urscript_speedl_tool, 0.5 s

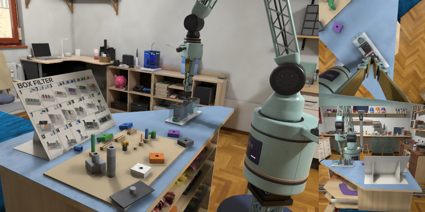R 173 286 1338, -1 100 0, -26 0 97, 10. Base. Camera 465, 2 29 96, 100 -6 0

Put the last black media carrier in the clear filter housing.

speedl(in_tool([-0.001, 0.004, 0.019, 0.02, 0.01, -0.02]), a=5)
rq_move(255)
set_base([0.000, 0.000, 0.000])
